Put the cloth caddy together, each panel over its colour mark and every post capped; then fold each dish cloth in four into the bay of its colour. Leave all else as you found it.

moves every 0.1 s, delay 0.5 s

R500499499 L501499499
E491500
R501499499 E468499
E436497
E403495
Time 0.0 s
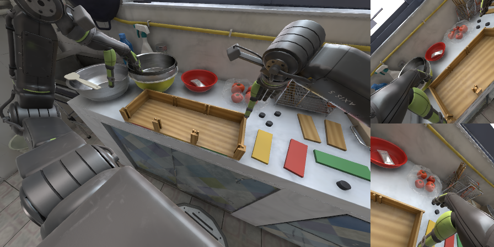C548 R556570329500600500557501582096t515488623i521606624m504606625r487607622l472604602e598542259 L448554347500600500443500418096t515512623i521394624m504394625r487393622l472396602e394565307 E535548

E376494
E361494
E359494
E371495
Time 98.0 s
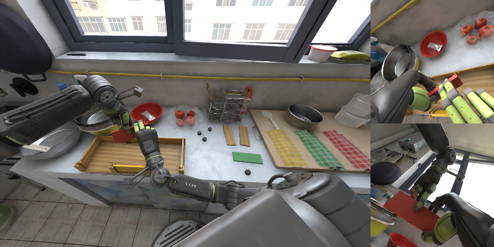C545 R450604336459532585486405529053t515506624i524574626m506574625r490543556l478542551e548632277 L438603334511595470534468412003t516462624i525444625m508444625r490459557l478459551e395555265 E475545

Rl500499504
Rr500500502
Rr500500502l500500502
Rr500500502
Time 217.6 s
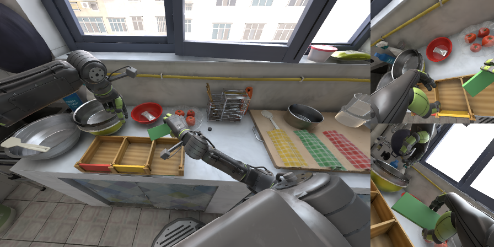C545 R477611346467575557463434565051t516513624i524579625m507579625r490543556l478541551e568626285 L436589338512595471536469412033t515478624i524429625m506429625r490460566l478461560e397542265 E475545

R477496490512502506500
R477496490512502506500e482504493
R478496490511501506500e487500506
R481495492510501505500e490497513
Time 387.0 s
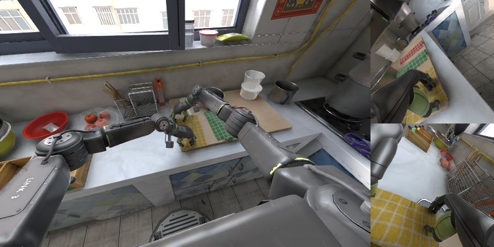C548 R490645380497600500400497499034t515523624i524571625m506572625r490540566l479539559e548585318 L500645336504600501404504472018t516466622i523431624m506433623r490459563l479460558e418578286 E485548

Rt501517496i499492498m499491497 Lm500499501l500500499
Rt501514496i499493498m499492498r500500497l501501497 Lt500505501i501498501m500498501r500500502l500500502
Rt499487503i501505501m500505502r500500502l500500502 Lt500507501i501496501m500496501r499499505l500500502
Ri502509502r500500502l500500502 Lt500507501i501495501m500496501r500500506l501502503
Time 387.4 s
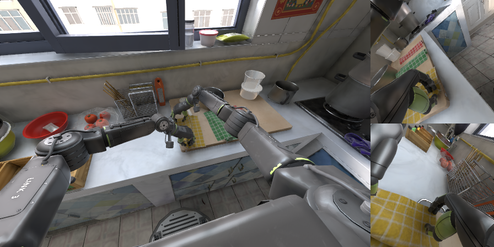C548 R490645380497600500400497499029t515525624i523569625m506570625r490540566l479539559e548585318 L500645336503600501404504472010t516462621i523437624m506437623r490459560l479460555e418578286 E485548

Ri502510503 Lt500505501l501502503
Rt500491502r500500502l500500501 Li500495502r500501503
Rt500497501i499500500 Lt500499500i500496501l500499502
Rt500497501i499495499m500499500 Lt500494499i500499500m500502499r499500500l500499501
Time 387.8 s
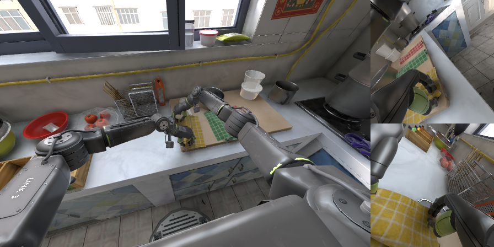C548 R490646380497600500400497499004t516542620i522561623m506561622r490540563l479540556e548585318 L500645336503600501404504472017t515468623i523436624m506435624r490460560l478460555e418578286 E485548

Lt501489498i500502500m500505499r500500497l500499498
Rt500497501 Lt501487497i500504499m500506498
Rt500497501i501500500 Lt501488496i499505499m500506498r500500497l501500497
Rt500505499i500497499m500497499r500500499 Lt501488496i499507498m500506498r500500497l501499498
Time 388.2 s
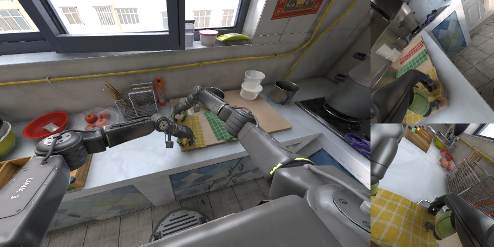C548 R490645380497600500400497499027t515528624i524571626m506568625r490540566l478539559e548585318 L500645336503600501404504472025t515474624i523435625m506433625r490460566l479462558e418578286 E485548

Rt500500501i500498500m500498500r500501500 Lt500494498i500504499m500504499l501499498
Rt500507498i499496499m500497499r500500499 Lt500500501i500502500m500501500r500500497l500500498
Rt500500501i500498501m500498501r499500500 Lt500500501l500500498
Rt500506498i500498499m500497499r500500499 Lt500500501m500501501r500499497l500500498
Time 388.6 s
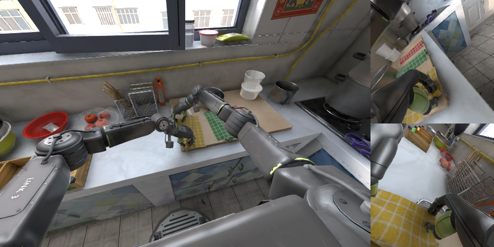C548 R489645380497600500400497499024t515529624i523567625m506567625r490540566l478539559e548585318 L500645336503600501404503472010t516462622i523437624m506438623r490460563l479461557e418578286 E485548

Rt500498501i500500501m500499501r500500501 Lt500501501i500501501l500499498
Rt500506498i500497499m500497499r500500499 Lt500503501i500500501m500500501r500499498
Rt501512496i499494498m500495498r500500497l501500497 Lt500504502r500499499l500499499
Rt501513496i499493498m500494498 Lt499504502r500499500l500500501
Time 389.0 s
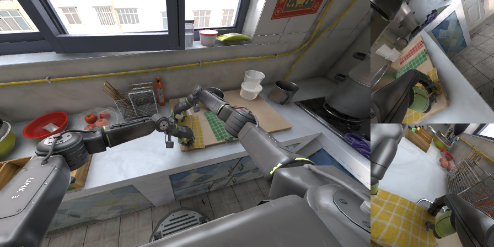C548 R490645380497600500400497499017t515532623i523563625m506564624r490540566l478539559e548585318 L500645336503600501404503472002t516458621i523440623m506441623r490460560l479460554e418578286 E485548

Rt501506498i499497499m500498499r500500497 Lt499504501i501499501m500499501r500499502l500501502
Rt500502500i500498500m500499500r500500497l501500498 Lr500500502
Rm500499500l500500498 Lr500500503
Rt499488504i501505502m500505502r500500504l500500504 Lt500502501i500498501m500499501r500502507l501501506
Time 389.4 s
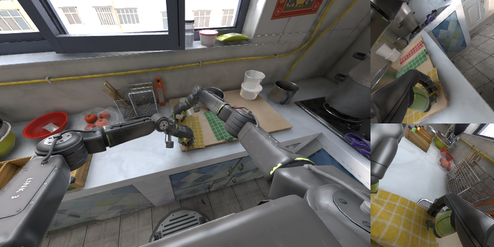C548 R490646380497600500400497499007t515538622i523560624m506560624r490540565l479539558e548585318 L500645336503600501404503472004t516460622i523441624m506441624r490459557l478459552e418578286 E485548

Rt500494503i501503502m500502502l500500504 Lt500498500i500499500m500501500r500501506
Rt499491503i501505502m500504502l500500504 Lt501492498i500502499m500504498r500500501l501500502
Rt500501500i500501500m500499500l500500501 Lt501489497i500504499m500505498r500500497l500500497
Rt501508498i499497499m500495499r500500498l500500498 Lt501490496i499504499m500505498l501500497
